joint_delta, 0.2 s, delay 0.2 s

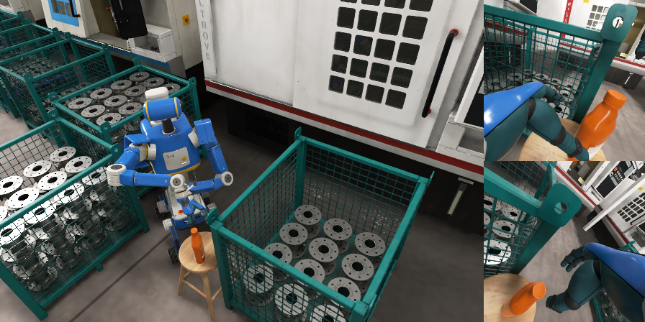R joints 99 50 -85 99 69 -72 78, 631 -59 793, 0 0 -100, 100 -6 0, 63, tips 15 8 124, 24 86 125, 6 85 125. L joints 29 13 -58 113 -32 -104 140, 535 -13 642, 75 -35 -57, -42 -91 0, 96, tips 15 10 124, 21 -103 125, 4 -104 125. Torso joints 333. Base. Camera 1862 -199 2148, -73 27 -63, 39 92 -6

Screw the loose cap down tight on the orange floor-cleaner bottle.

R502500501499502498499501t500500500i500500500m500501500 L495499501504494499495500t500500500i500499500m500499500 B500500500
